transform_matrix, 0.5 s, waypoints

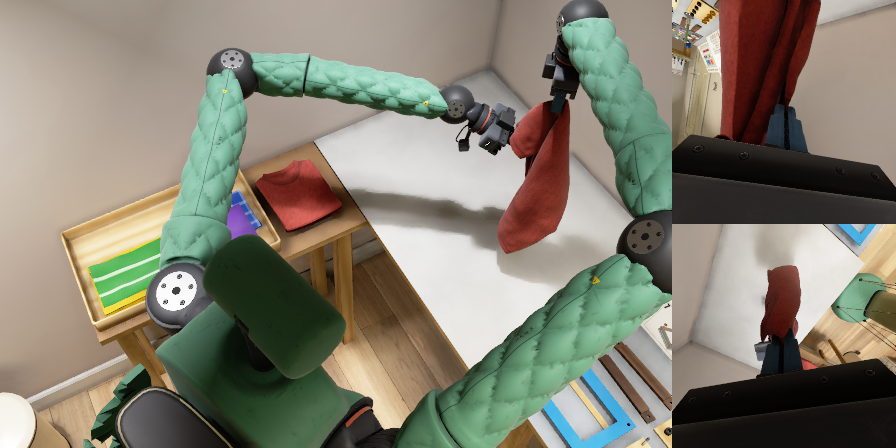R 857 -47 558, 0 0 -100, -91 -41 0, 3. L 887 -11 370, 35 -85 -40, 92 38 0, 3. Base. Camera -186 -426 1620, 41 40 -82, 67 -75 -4
right matrix: 0.415 -0.910 0.002 0.857 -0.910 -0.415 -0.001 -0.047 0.001 -0.001 -1.000 0.558; gripper: 0.003
left matrix: -0.155 0.924 0.348 0.887 0.373 0.381 -0.846 -0.011 -0.915 -0.001 -0.404 0.370; gripper: 0.003
base: 0.000 0.000 0.000

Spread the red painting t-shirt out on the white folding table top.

right matrix: 0.555 -0.832 0.001 0.852 -0.832 -0.555 -0.002 -0.051 0.002 0.000 -1.000 0.554; gripper: 0.004
left matrix: -0.148 0.941 0.305 0.884 0.418 0.339 -0.843 -0.002 -0.896 0.002 -0.444 0.374; gripper: 0.001
base: 0.000 0.000 0.001
